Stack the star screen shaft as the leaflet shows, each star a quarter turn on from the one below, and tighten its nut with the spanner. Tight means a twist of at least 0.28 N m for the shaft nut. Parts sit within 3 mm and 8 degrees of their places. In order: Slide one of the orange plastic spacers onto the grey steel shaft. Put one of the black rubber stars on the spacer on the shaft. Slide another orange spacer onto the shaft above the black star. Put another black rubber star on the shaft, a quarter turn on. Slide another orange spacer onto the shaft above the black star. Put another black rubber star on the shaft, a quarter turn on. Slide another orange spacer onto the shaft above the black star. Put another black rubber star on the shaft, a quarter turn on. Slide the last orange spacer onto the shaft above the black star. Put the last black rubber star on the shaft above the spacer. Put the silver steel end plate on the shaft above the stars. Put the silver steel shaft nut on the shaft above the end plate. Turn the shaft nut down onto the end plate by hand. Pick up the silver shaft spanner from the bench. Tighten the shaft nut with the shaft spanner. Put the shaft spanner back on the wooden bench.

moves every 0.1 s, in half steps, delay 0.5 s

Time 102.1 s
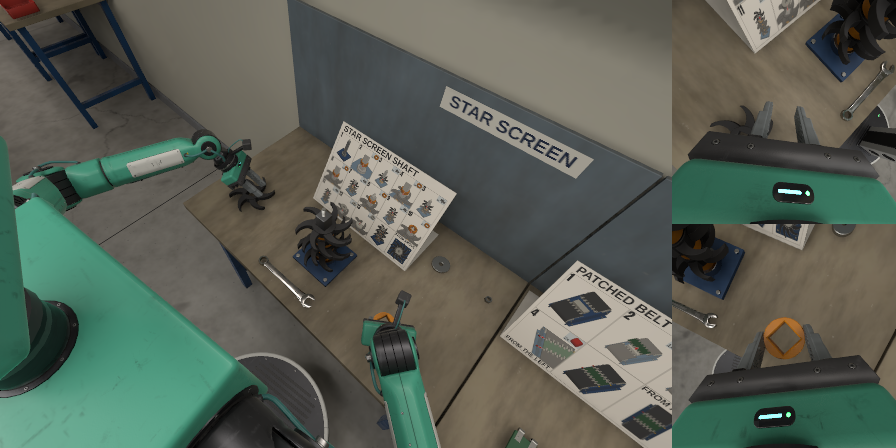C556 R531703315508586551599499484056e541673194 L441709421557582495492499400033e331655376

R453440583502486499500 L434536543501476502500
R453440583502486499500e519476628 L451526531503480501500
R453442583500486500500e535452625 L468516519501488502500e497508490
R454444585501488502500e529448621 L486506509500494500500
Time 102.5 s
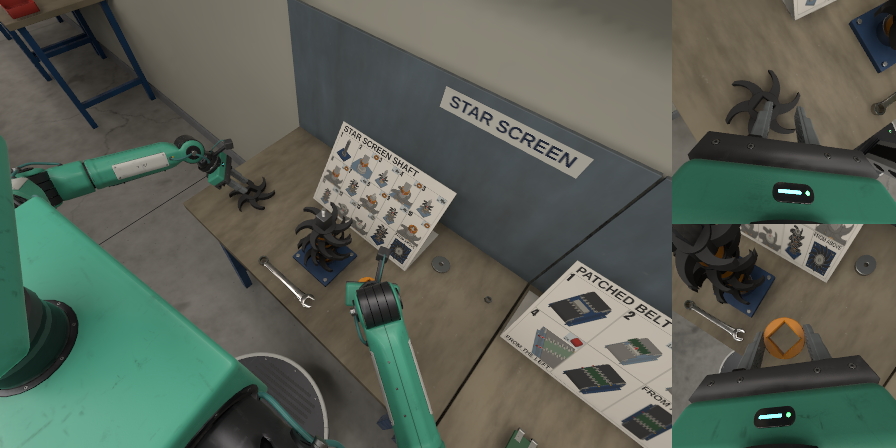C556 R520690333503586551600500495056e542682221 L424719433556583507513499401033e324652372

R452448585501488502500e519444616 L496500501
R450452586500486500500e509444611
R453460583502486499500e492456597
R461476568503490501500
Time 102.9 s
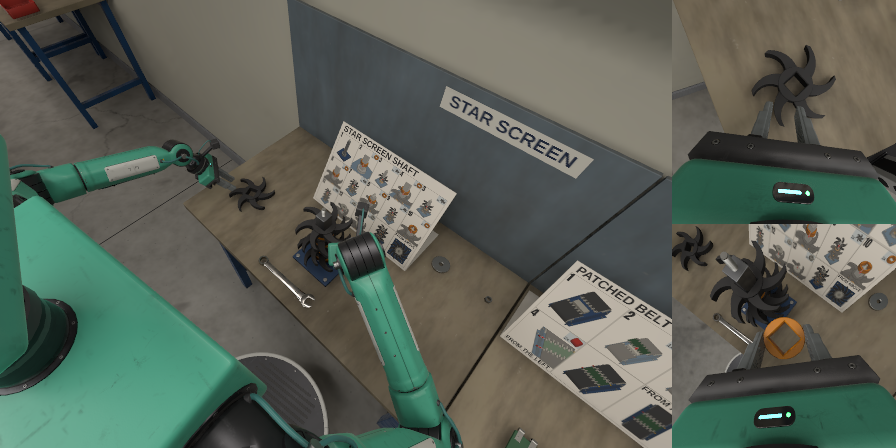C556 R509678352498586551600499505056e543682249 L411726441553583516529500404033e320651369

R471492547501492502500
R487504523 L501496496
R497510505
hold
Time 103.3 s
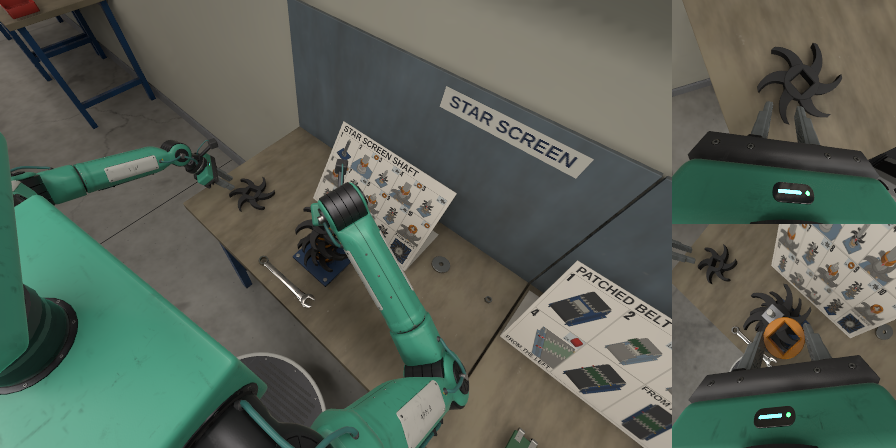C556 R499668371493586550599500515056e547670274 L410727442553583516530499405033e320652368

hold
hold
hold
hold
